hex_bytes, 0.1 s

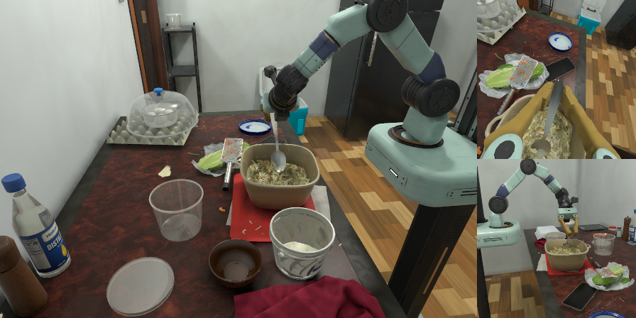R 95 328 783, -7 67 74, 100 0 9, 11. Camera 1281, -1 51 86, 100 1 0

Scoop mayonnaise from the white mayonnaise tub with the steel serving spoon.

8037F97F5800800800FFF
